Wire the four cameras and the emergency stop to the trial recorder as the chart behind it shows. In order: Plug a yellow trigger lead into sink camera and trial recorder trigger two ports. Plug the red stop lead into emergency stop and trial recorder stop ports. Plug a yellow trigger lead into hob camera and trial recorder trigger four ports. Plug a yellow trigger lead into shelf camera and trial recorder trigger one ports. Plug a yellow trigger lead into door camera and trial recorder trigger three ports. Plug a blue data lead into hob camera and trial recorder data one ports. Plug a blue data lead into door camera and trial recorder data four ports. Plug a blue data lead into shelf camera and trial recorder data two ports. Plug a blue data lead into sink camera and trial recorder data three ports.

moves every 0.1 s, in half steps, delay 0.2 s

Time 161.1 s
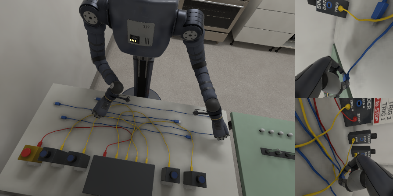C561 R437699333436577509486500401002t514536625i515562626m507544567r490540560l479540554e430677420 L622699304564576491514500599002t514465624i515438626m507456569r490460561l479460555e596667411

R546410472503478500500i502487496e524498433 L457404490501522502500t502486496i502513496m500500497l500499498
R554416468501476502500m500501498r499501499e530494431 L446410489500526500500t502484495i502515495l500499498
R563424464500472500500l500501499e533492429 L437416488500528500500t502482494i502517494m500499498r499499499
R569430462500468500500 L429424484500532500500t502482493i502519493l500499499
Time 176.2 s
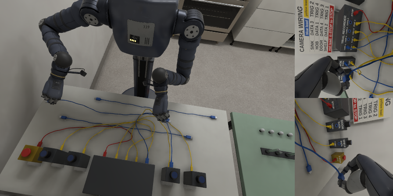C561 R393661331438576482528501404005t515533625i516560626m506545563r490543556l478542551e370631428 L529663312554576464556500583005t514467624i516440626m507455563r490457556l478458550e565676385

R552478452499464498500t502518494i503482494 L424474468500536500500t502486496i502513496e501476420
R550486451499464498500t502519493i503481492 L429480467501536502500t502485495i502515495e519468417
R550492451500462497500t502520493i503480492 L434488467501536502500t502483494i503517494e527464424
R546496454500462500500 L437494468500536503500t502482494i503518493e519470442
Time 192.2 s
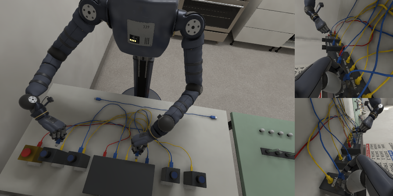C561 R400688291491577437599500486004t516534624i516561626m507545563r490543556l478542551e384649400 L500687276491577437599500486003t515464625i516438627m507455563r490457556l478458551e578664360

R500498500 Lt503490497i501512496
hold
Ri502489497 L500500500
Lt501488497
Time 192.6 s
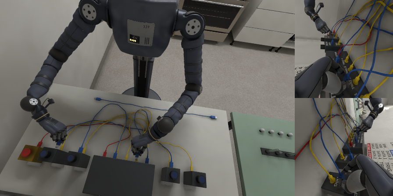C561 R400690290491577437599500486004t516534624i515561626m507545563r490543556l478542551e385650399 L500689276491576436599500486004t517466625i515439626m507455563r490457556l478458551e577664361

hold
hold
hold
hold
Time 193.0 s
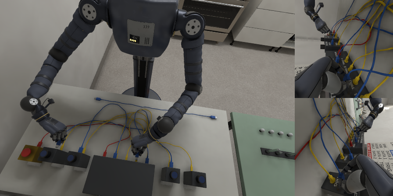C561 R400690290491577437599500486004t516534624i516561626m507545563r490543556l478542551e385650399 L500689276491576436599500486004t517466625i515439626m507455563r490457556l478458551e577664361

hold
hold
Lt500488496
hold
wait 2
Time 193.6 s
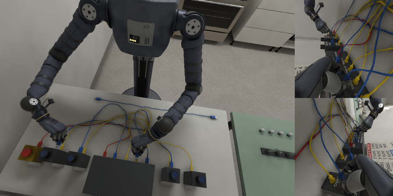C561 R400690290491577437599500486004t516534624i516561626m507545563r490543556l478542551e385650399 L500689276491576436599500486004t516466625i515439626m507455563r490457556l478458551e577664361

R500498497 L498498494503500498500
R501496494t500510497i502488496 L496498488505500496500t500487496
R501496492 L496498488i502512496
R498498491 L498498491
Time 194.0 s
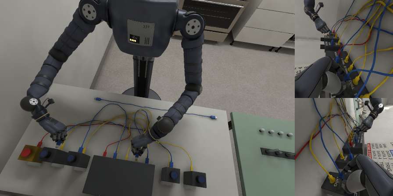C561 R400689290491577436599500486004t516534624i516561626m507545563r490543556l478542551e385650398 L500689275492577437599499486004t516466625i515439626m507455563r490457556l478458551e576663359

R499500493t500511497 L499500493
R499500493 L498500491
R498498491 L498498491
R495500491 L498498491
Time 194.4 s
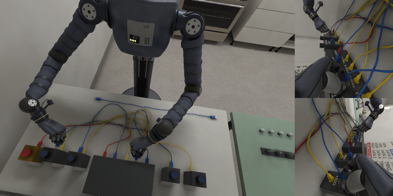C561 R400689288491577437599500486004t516534624i516561626m507545563r490543556l478542551e385650397 L500689273492578438599499486004t515466625i515439626m507455563r490457556l478458551e575663357

Lt501484495i502514496
Rt500513496i501487496 Lt501482494i503516495
Rt501515495i502485495 Lt501480493i503518494
Rt501517494i502483494 Lt501479492i503520492
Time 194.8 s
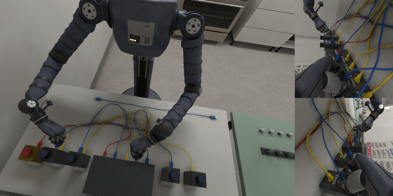C561 R399689287491577437599500486004t516534624i516561626m507545563r490543556l478542551e386650395 L499689272492578438599499486004t516466625i515439626m507455563r490457556l478458551e575662357

Rt501519493i503481493 L499500496t501477491i503522491
Rt501520493i503479492 Lt501476491i504523491
Rt502521492i504478491
hold
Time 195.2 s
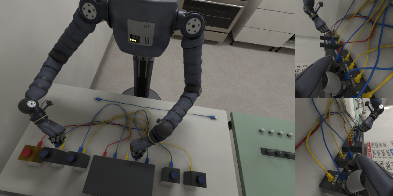C561 R399689287491577437599500486003t516535624i516561626m507545563r490543556l478542551e386650395 L499689272492578438599499486003t516465625i515439626m507455563r490457556l478458551e575662356

hold
Rt501521492
R499500498t501527489i502473488 Lt501471488i501528488
Rt503536481i504464480 Lt503461480i504537480
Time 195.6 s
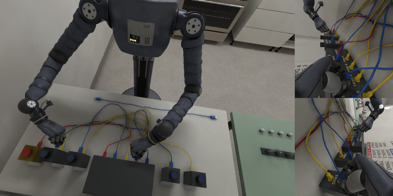C561 R399689287491577437599500486003t517534624i518560626m507545563r490543556l478542551e386650395 L500689272492578438599499486003t517465625i519439626m507455563r490457556l478458551e575662356

Rt503538480i505462479 Lt503460479i504538479
R499500496t505538480 L499500496i507539478
hold
R498500494 L499500493
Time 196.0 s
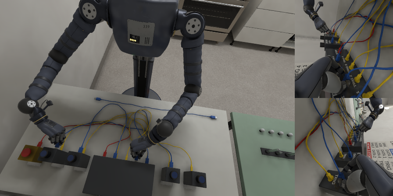C561 R399689287491577437599500486002t516535624i516560626m507545563r490543556l478542551e386650395 L499689272492578438599499486002t516464625i516439626m507455563r490457556l478458551e575662356

R497502492 L500500490
R496500488499496498500 L500500487500504500500
R495500484499492498500 L502500483499508498500
R494502482500492500500 L502502480500508500500
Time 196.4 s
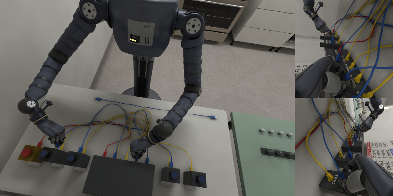C561 R399689287491577437599500486002t516536624i516561626m507545563r490543556l478542551e386650395 L499689272492578438599499486002t517464625i516439626m507455563r490457556l478458551e574662356

R494502482500492500500t503536481 L502500480498508501500
R491502479500492500500 L503502478498508501500
R492504476500492500500 L502502473498508501500
R492504473498496501500 L501502469
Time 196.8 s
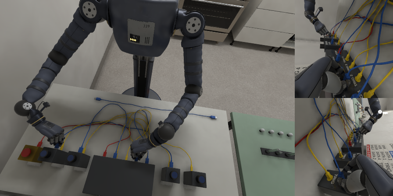C561 R399689285496577436600499493001t518536624i516561626m507545563r490543556l478542551e387649390 L500689271488578439598499479002t518464625i516439626m507455563r490457556l478458551e575660353

R491504472 L501504469
Rt501535482i508461478 L501504469
L502504476499498498500
R494504479
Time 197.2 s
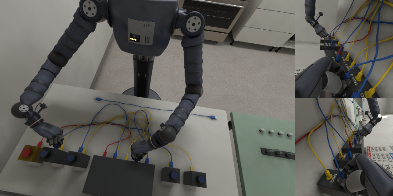C561 R398689284498577436600499497001t519537623i516561626m507545563r490543556l478542551e388648388 L499689269485578439597499476001t519463624i516439626m507455563r490457556l478458551e574659352

R494502479 L501502479
R496502485 L499502483
R499502488 L499502488
R499502488
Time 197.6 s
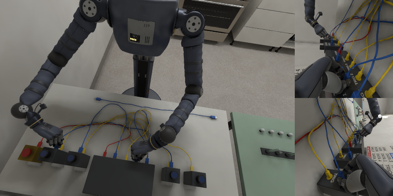C561 R398689284498577436600500497001t519536624i515561626m507545563r490543556l478542551e388648388 L500689269486578439597498476001t519463624i516438626m507455563r490457556l478458551e574659352

hold
hold
R500502490t501526489i506471487 L500502490t500472488i505530487
Rt500508498i501491498 L501502492t500491497i501509497
R499502493t500499500i500501500 L501502494t500501500i500499500
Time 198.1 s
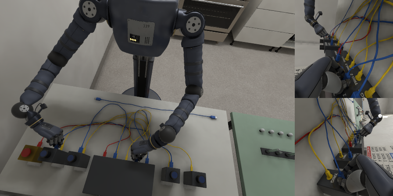C561 R398689284498577436600500497001t518536624i515561626m507545563r490543556l478542551e388649389 L500689269486578439597498476002t519463624i516439626m507455563r490457556l478458551e574659352

R499502496t500498500i500502500 L502502496t500502500i499498500
Rt500497499i500503499 Lt500503500i500497500
Rt499496499i499504499m500500501 Lt500505500i500497500m500500501
Rt498493500i500506499m500500502r500498503l500500503 Lt498509500i500494499m500500502r500501502l500501501
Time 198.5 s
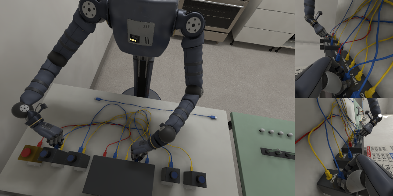C561 R398689284498577436600500496005t519533624i515563626m507545563r490543556l478542551e387649389 L500689269486578439597498476005t519466625i515436626m507455563r490457556l478458551e575660353

R501496504t498494501i500504500m499499507r500498506l501498505 L501496504t497507500i500496499m500501507r500502506l501502505
R504484515t497496501i500501500m499499505r500499504l501497506 L508484514i500499499r500502505l500502504
R506470528500502500500m499500506r500500503l500498503 L517472525t498501500m499500506r500503504l501502504
R516464546500510500500m500500502r500500502l500500502 L538464539500492500500i500502500m499500505r500502503l501502503e539510531
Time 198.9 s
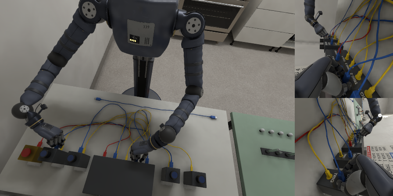C561 R399689284498577436600500496013t517528624i515568625m507544565r490541559l478542553e387649389 L500689269486578439597498477015t518473625i515431626m507455565r490458558l478459552e575660353

R522464561500520500500m500500502l500500502 L558466551500482500500t499500500m500501504r500501503l501501503e551514549
R529472566500528500500m500500502r500500502 L574472556500474500500e561514562
R530480565500532500500r500500502 L580480554500470500500r500500502e560512570
R532490561500534500500m500500502r500500502l501500501 L582490553500466500500m500500501r500500502l500499501
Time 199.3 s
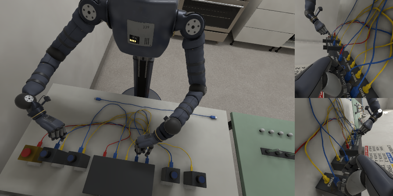C561 R402681295491577437599500485015t515526624i515568625m506544570r490541563l478540558e381647406 L510681278492578438599498485015t516474625i516432625m506457573r490461564l479462558e587662363

R531496557500534500500m500500502r500500502 L582494550500464500500
R531500557500534500500m500500502 L585498548500464500500r500499501l500499501
R531500557500534500500m500500502e525526559 L588502548499466498500
R530502555500534500500e545542554 L588504548499466498500l500500501e530500588
